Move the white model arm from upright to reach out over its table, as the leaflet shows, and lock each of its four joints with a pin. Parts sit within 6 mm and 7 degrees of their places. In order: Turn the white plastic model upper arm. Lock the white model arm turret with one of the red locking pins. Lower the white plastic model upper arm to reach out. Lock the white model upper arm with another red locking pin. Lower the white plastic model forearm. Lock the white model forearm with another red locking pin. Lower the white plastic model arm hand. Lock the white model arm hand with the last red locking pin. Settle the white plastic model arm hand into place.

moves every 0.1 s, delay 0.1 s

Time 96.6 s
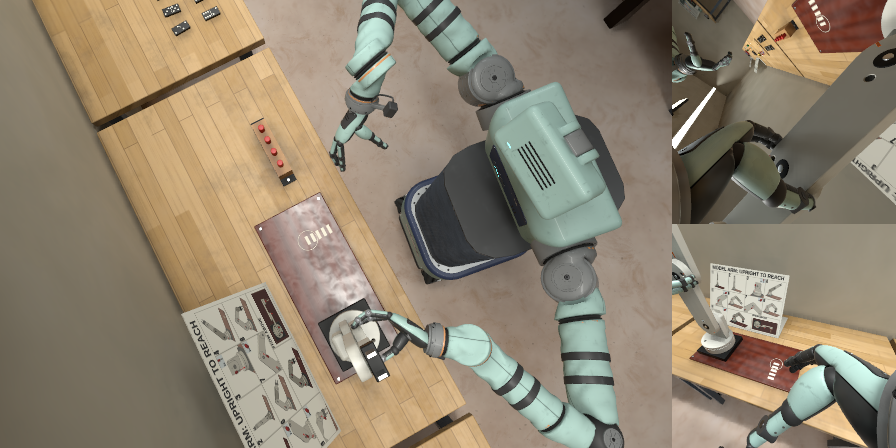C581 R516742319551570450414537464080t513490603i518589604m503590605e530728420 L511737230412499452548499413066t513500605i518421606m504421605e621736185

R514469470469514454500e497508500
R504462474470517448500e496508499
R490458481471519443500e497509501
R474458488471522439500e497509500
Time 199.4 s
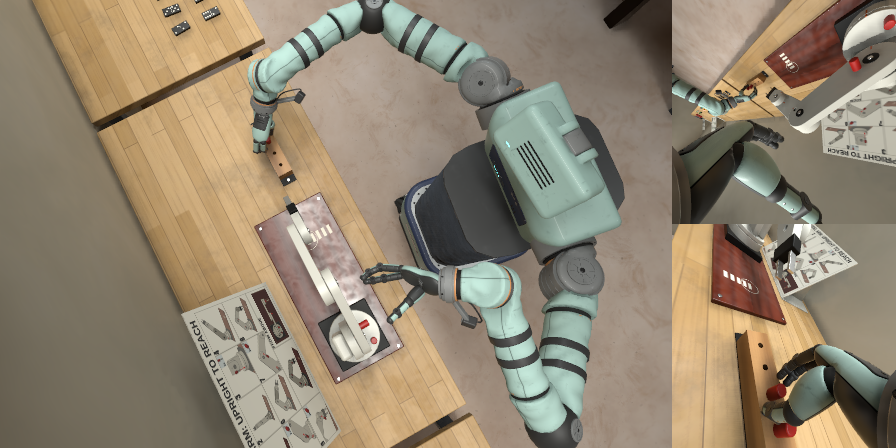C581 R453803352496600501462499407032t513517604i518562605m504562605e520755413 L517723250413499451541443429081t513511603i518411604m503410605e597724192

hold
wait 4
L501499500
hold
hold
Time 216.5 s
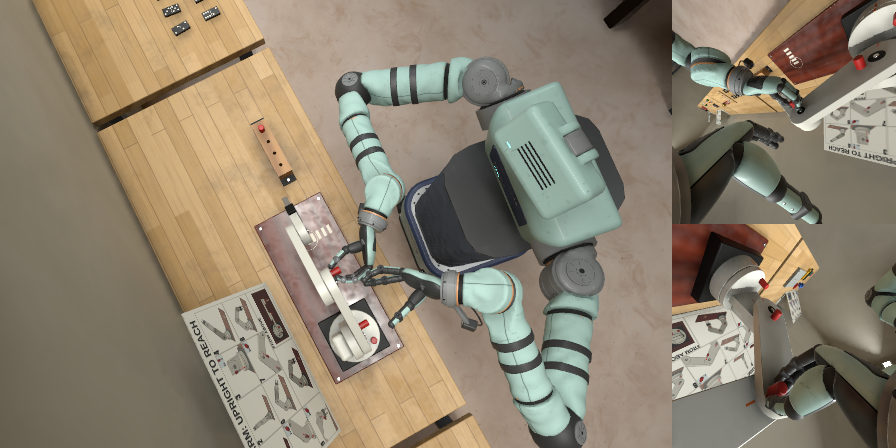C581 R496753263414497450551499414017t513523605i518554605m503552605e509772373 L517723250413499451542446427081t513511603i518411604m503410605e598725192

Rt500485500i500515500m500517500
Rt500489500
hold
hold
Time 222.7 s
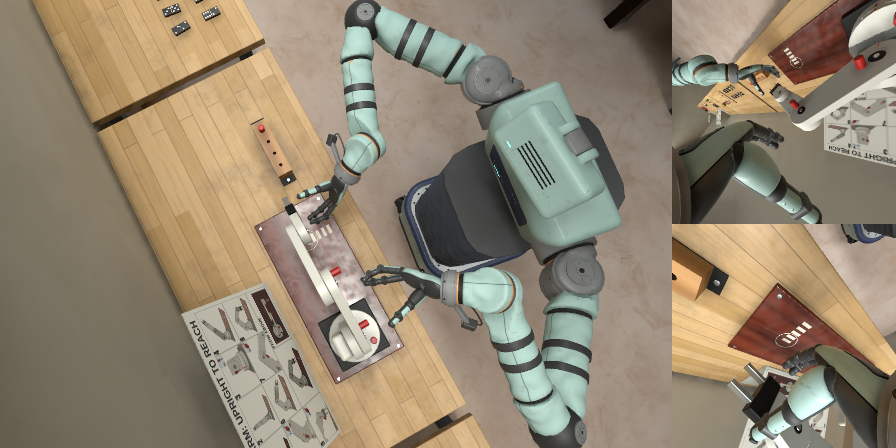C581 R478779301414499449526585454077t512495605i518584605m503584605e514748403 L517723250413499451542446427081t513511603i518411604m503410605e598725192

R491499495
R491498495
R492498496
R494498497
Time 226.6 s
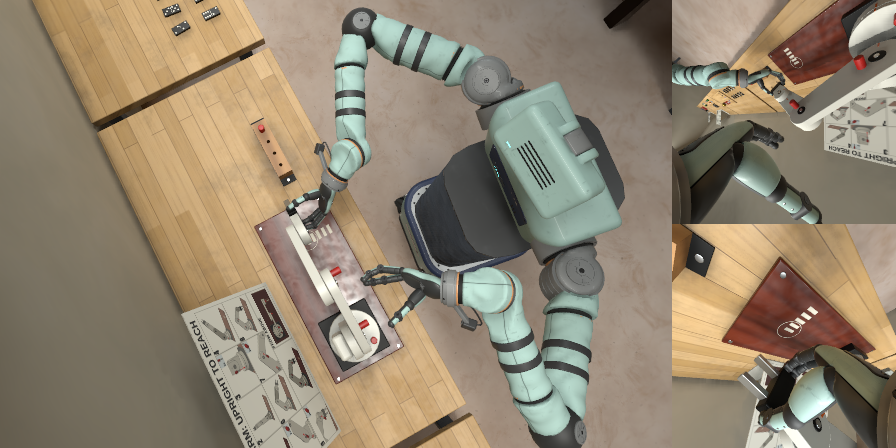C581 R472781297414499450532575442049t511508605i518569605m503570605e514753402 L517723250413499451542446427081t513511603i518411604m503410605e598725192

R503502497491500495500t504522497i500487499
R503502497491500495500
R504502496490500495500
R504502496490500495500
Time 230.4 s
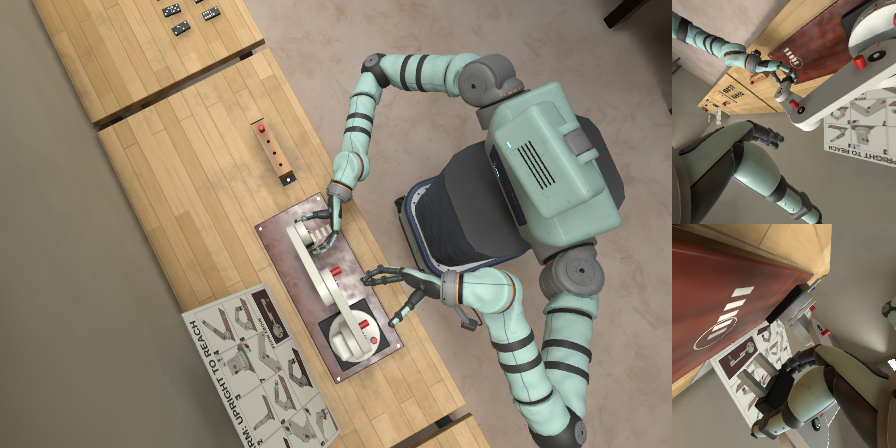C581 R478787286412497452548497413071t513497605i518581606m503581606e527796397 L517723250413499451542446427081t513511603i518411604m503410605e598725192

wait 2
R502498501
R504498502
R507497504
R510497505
R511498506
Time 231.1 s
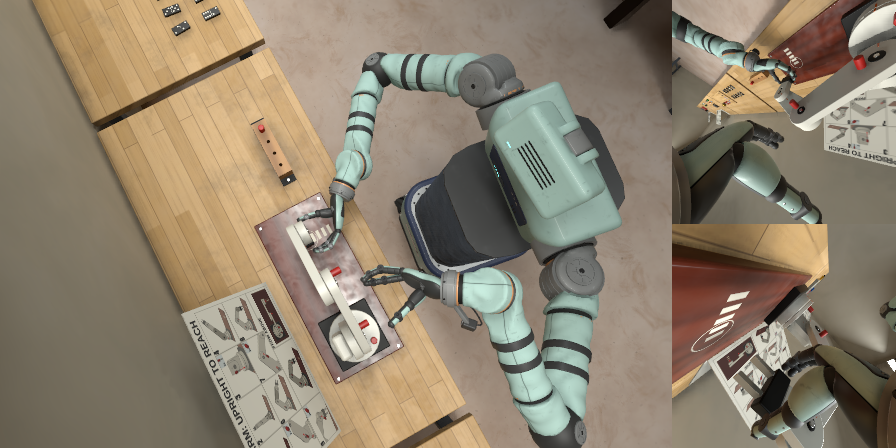C581 R481786288412497452548497412071t513497605i518581606m503581606e528797399 L517723250413499451542446427081t513511603i518411604m503410605e598725192

R512499507
R511499506
R510498505
R509498504
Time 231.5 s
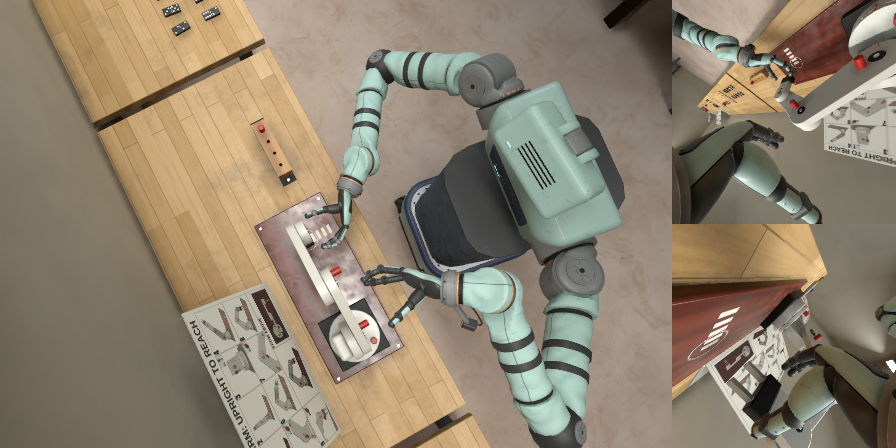C581 R486786290412497452548497413071t513497605i518581606m503581606e530798401 L517723250413499451542446427081t513511603i518411604m503410605e598725192

R506499503
hold
hold
hold
R500497505500501498500t500504500i500496500m500495500
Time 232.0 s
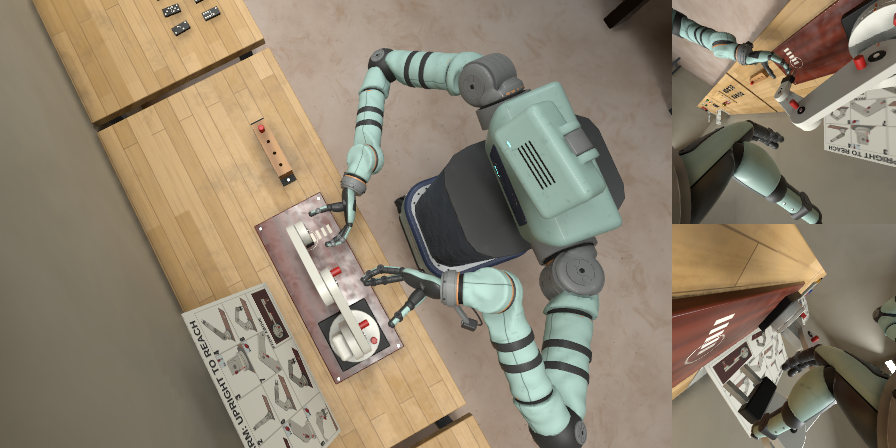C581 R487786291412497452548497413071t513497605i518581606m503581606e531799402 L517723250413499451542446427081t513511603i518411604m503410605e598725192

R500496510500501496500t500510500i500490500m500490500
R499496512500502495500t500510500i500490500m500489500
R499496513501503495500t500510500i500490500m500488500
R499496515501503494500t500509500i500490500m500489500
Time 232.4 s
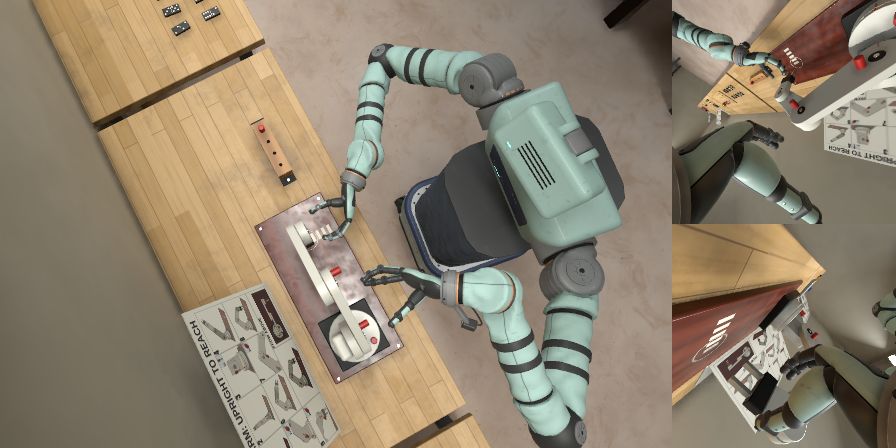C581 R486786295411502454546495411052t513507605i518571606m503571606e531796406 L517723250413498451542446427081t513511603i518411604m503410605e598725192

R499496516501503493500t500509500i500496500m500494500
R499496517501503492500t500502500i500495500m500496500
R498495518501504492500t500503500
R496495518501504491500t500502499i500496499m500498499
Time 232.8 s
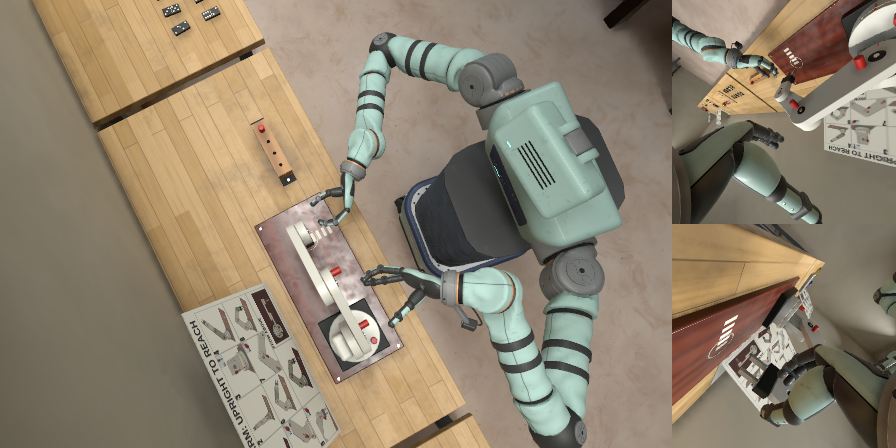C581 R485785303410514458541491409036t513514605i518564606m504563606e532791412 L517723250413498451542446427081t513511603i518411604m503410605e598725192

R494495517501504490500t500509499i500493499m500497499
R493495517501505489500t500501500i500500499m500501500
R492495517501505489500i500502500m500501500
R491496516501505488500
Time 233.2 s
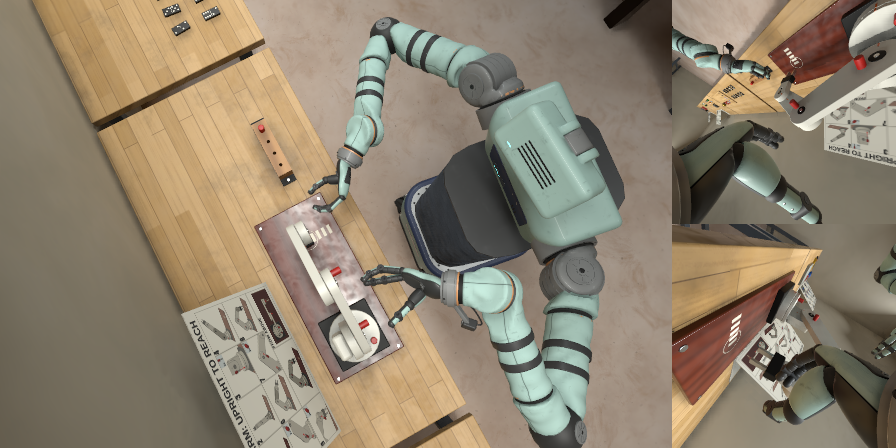C581 R482785311411529465532487406029t513519604i518560605m504561605e531782418 L517723250413498451542446427081t513511603i518411604m503410605e598725192

R491497516501506487500
R491496515501506487500
R490495514501505487500
R490496515501506486500
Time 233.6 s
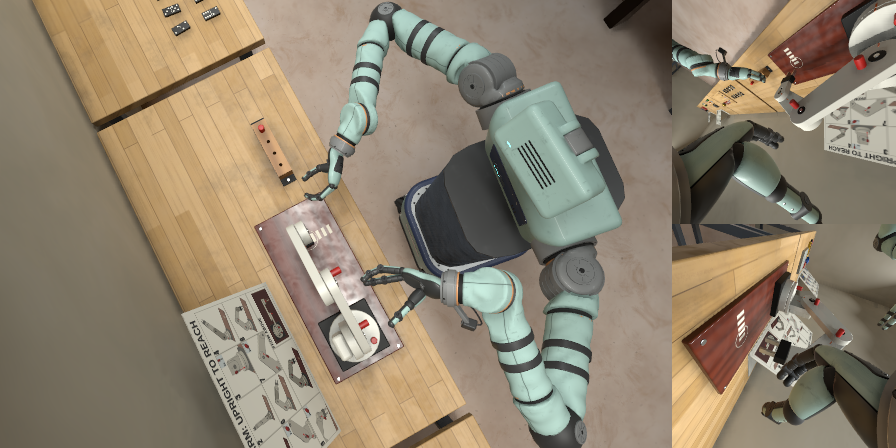C581 R478785318416546473521482404033t513517605i518562605m504562605e530772422 L517723250413498451542446427081t513511603i518411604m503410605e598725192

R490496515501507486500
R490496515501506485500
R490496515501506485500
R489496515501506486500
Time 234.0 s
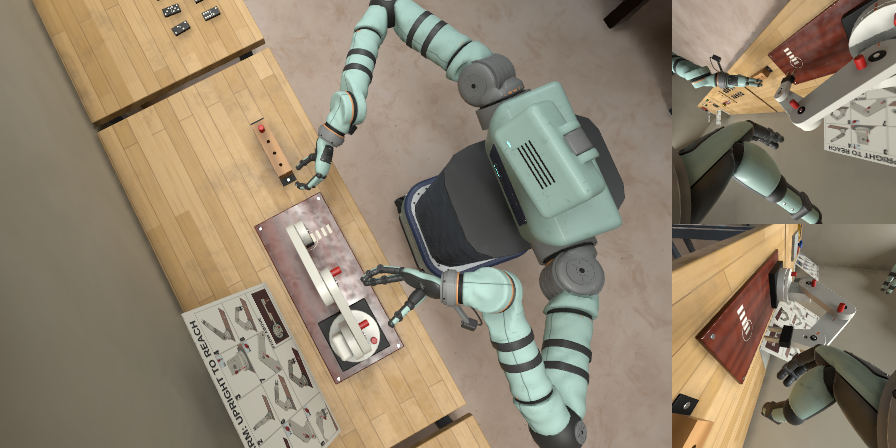C581 R474785325426565481508480402033t513517605i518562605m504562605e530762424 L517723250413498451542446427081t513511603i518411604m503410605e598725192

R488496515501506486500
R488495516501506486500
R488495516501506486500
R487497517501506486500
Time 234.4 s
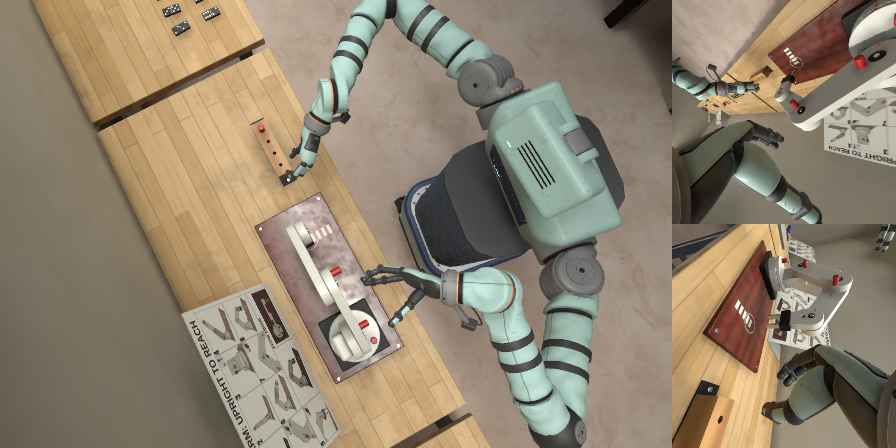C581 R468784334443581489493482402033t513517605i518562605m504562605e529755424 L517723250413498451542446427081t513511603i518411604m503410605e598725192

R486498517501506487500
R487500516501506488500
R487501516501505488500
R486500516501505489500
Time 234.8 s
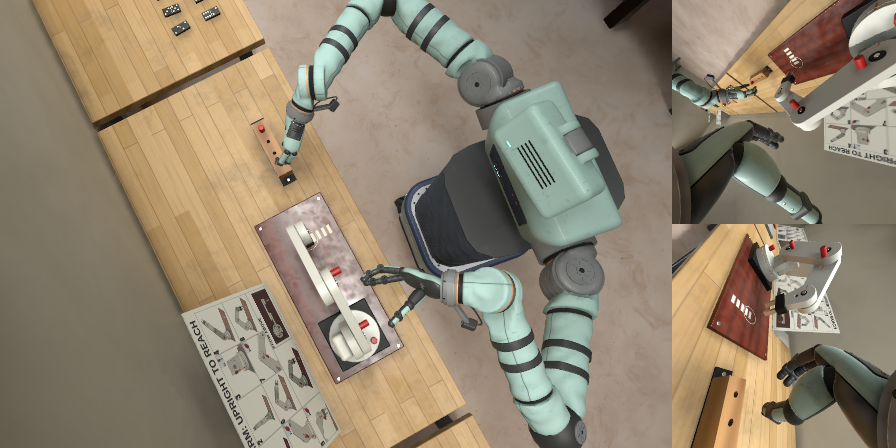C581 R463785340458590494482485403033t513517605i518562605m504562605e528753422 L517723250413499451542446427081t513511603i518411604m503410605e598725192

R486501517501505489500
R487502516501505489500
R488502515501505490500
R488502515501504491500
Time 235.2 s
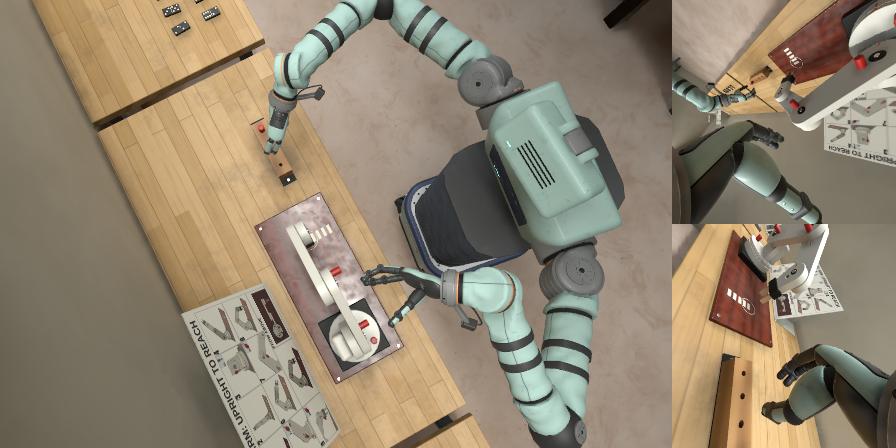C581 R457787348474596497473490404033t513517605i518562605m504562605e525753420 L517723250413499451542446427081t513511603i518411604m503410605e598725192

R488502514501504492500
R489501513501504493500
R490501513501503493500
R491501512500503493500
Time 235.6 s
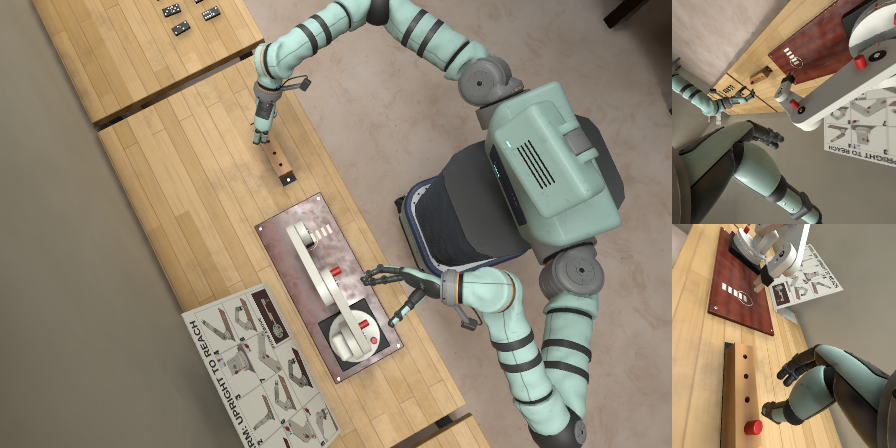C581 R452788354487599499467495406033t513517605i518562605m504562605e522754416 L517723250413499451542446427081t513511603i518411604m503410605e598725192

R493502511500503494500
R494501509501502496500
R495500507501502497500
R498502504
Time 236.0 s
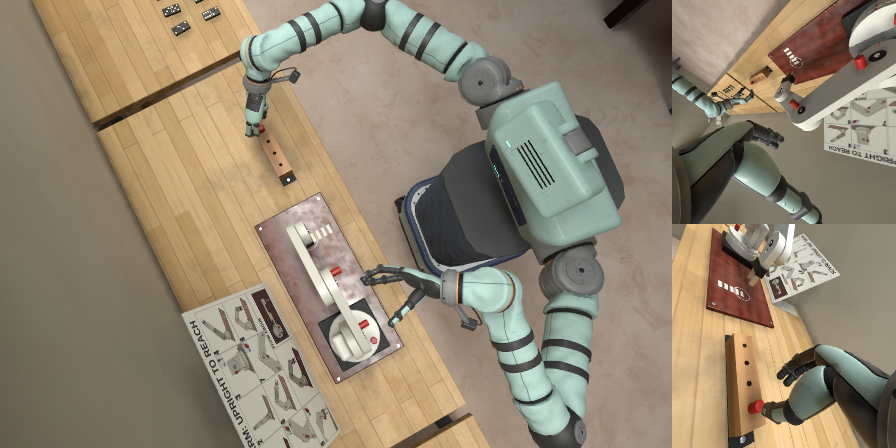C581 R449790359495600500463498407033t513517605i518562605m504562605e520754413 L517723250413499451542446427081t513511603i518411604m503410605e598725192

R501504501
R502506500500500500500
R502508499
R501510499
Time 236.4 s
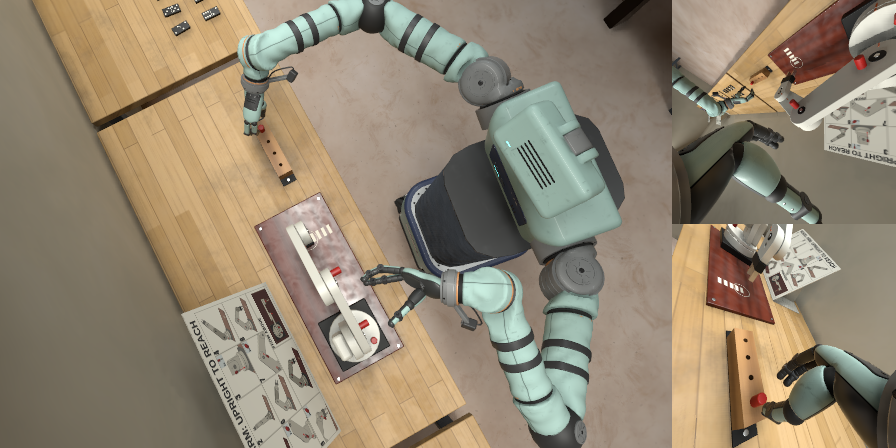C581 R449793360496600500462499407033t513517605i518562605m504562605e521756413 L517723250413498451542446427081t513511603i518411604m503410605e598725192

R502510499
R502509500
R502509500
R501509500
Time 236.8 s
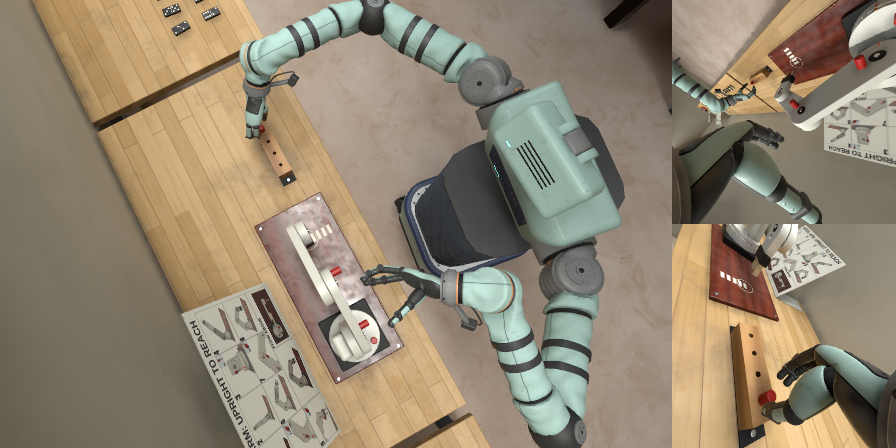C581 R449798360496600500462499407033t513517605i518562605m504562605e521758414 L517723250413499451542446427081t513511603i518411604m503410605e598725192

R500509501
R500508500
R501505499
R501501500
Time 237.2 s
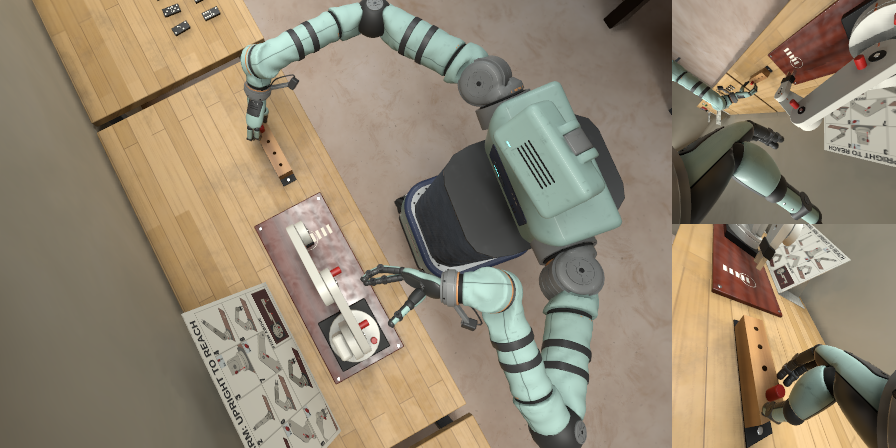C581 R449802360496600500462499407033t513517605i518562605m504562605e521760413 L517723250413499451542446427081t513511603i518411604m503410605e598725192

hold
hold
Rt500504499i500498500m500498500
Rt500510499i500493500m500492500
Rt500507500m500494501
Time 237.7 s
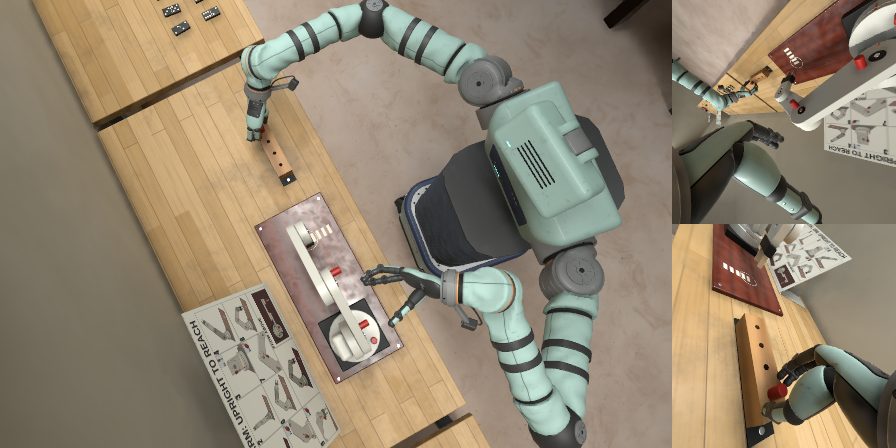C581 R449803360496600500462499407030t513518604i518561605m504561605e521760413 L517723250413498451542446427081t513511603i518411604m503410605e598725192

R501498501t500504500i500498500m500499500
Rt500499500i500499500m500498500
Rt500503500i500496500m500494499
Rm500495500
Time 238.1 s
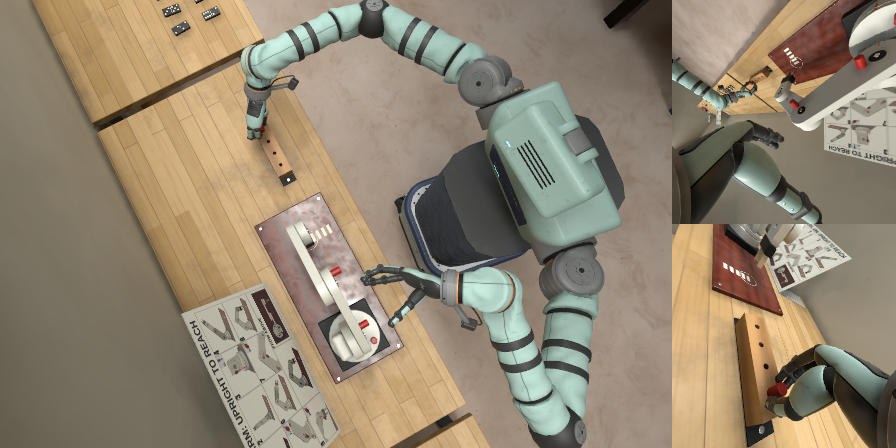C581 R449803360496600500462499407020t513524604i518556605m504556605e521760413 L517723250413498451542446427081t513511603i518411604m503410605e598725192

Rt500504500i500496500m500496500
Ri500499500m500499500
Rt500506498i500496499m500498499
Rt501510497i500494498m500497499
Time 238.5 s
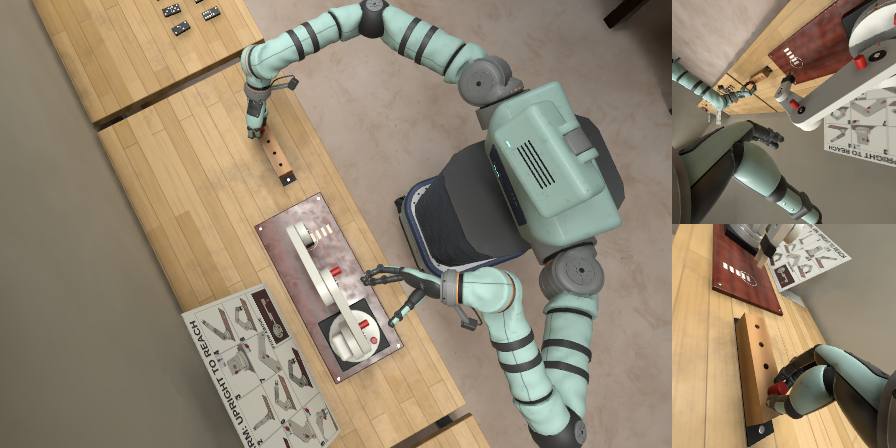C581 R449803360496600500462499407012t513527604i518552605m504551605e521760413 L517723250413498451542446427081t513511603i518411604m503410605e598725192

hold
Ri499493498m500497499
hold
Rt501509497
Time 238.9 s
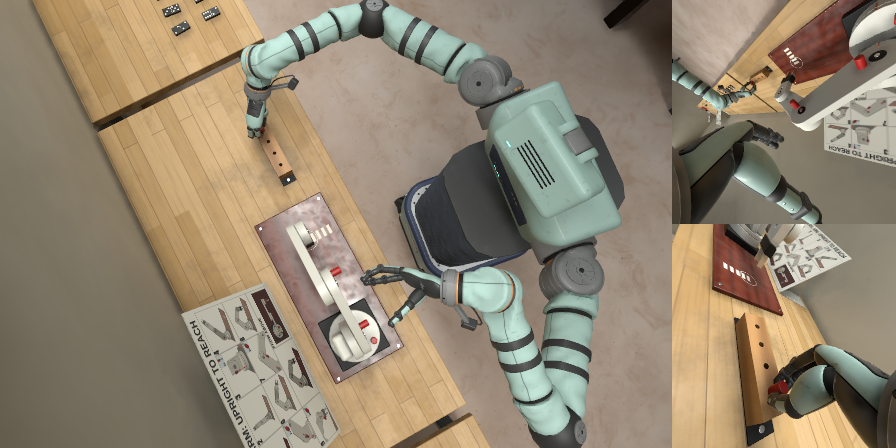C581 R449803360496600500462499407009t513528604i518551605m503549605e521760413 L517723250413499451542446427081t513511603i518411604m503410605e598725192

hold
hold
hold
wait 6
R502497499
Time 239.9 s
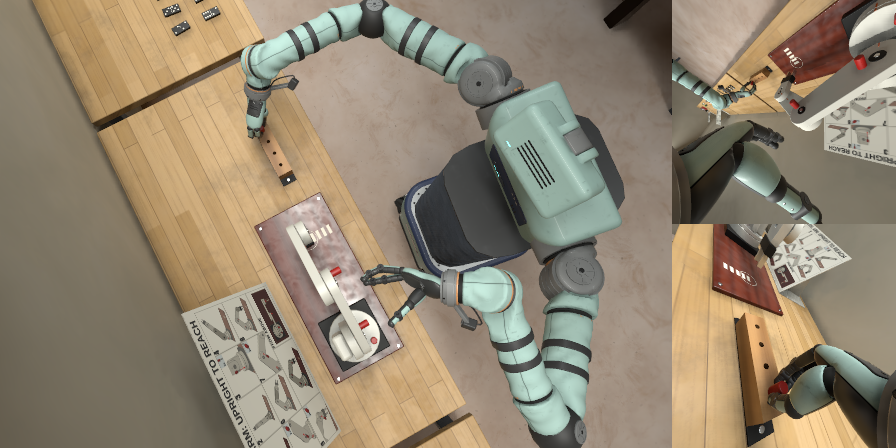C581 R449803360496600500462499407009t513529604i517551605m503549604e521760413 L517723250413498451542446427081t513511603i518411604m503410605e598725192

R502496499
R501494499
R500493499
R500491500
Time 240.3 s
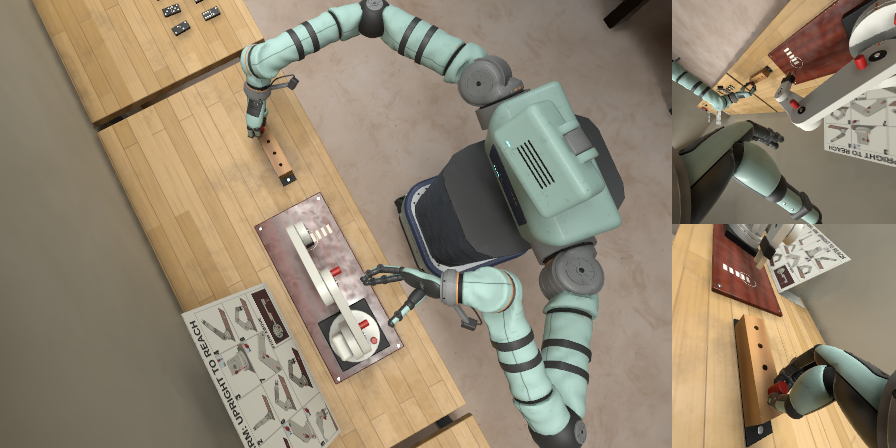C581 R448801360496600500462499407009t513528604i517551605m503549605e521760413 L517723250413498451542446427081t513511603i518411604m503410605e598725192

R501490500
R501490500
R502490500
R502490500
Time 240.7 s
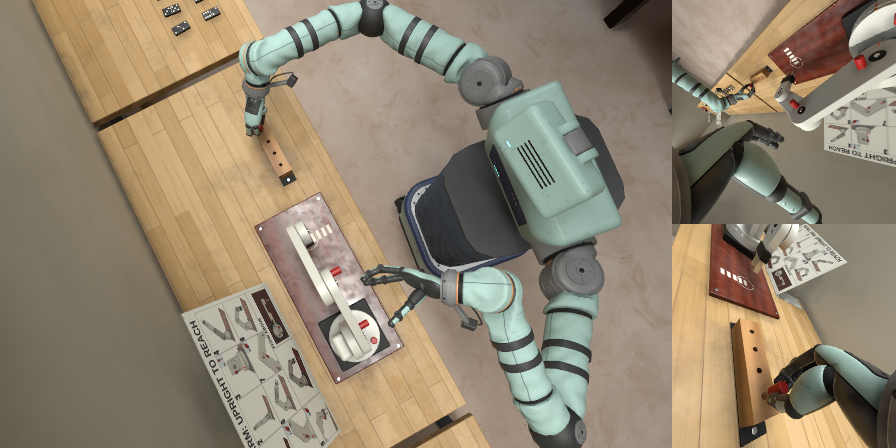C581 R448798360496600500462499407009t513529604i517552605m503549605e521758413 L517723250413498451542446427081t513511603i518411604m503410605e598725192

R501489499
R501489499
R501489500
R501489500
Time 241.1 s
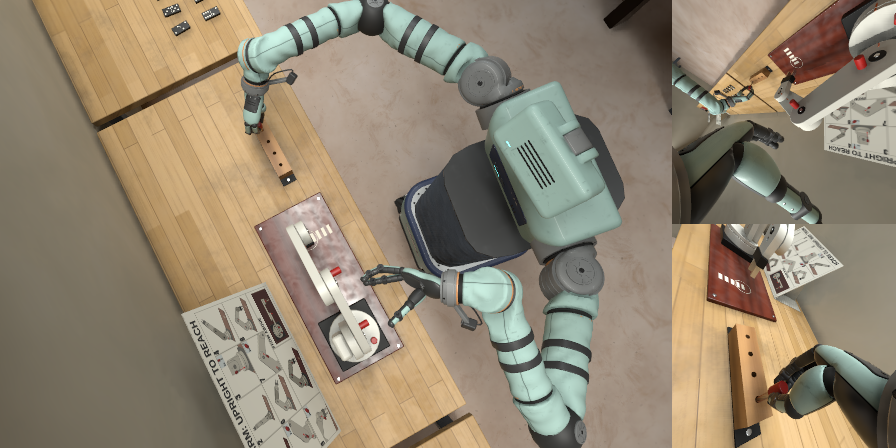C581 R448794360496600500462499407009t513529604i517552605m503549605e520756413 L517723250413499451542446427081t513511603i518411604m503410605e598725192

R502489500
R502490500t500508498i500493498
R502492500
R502495500
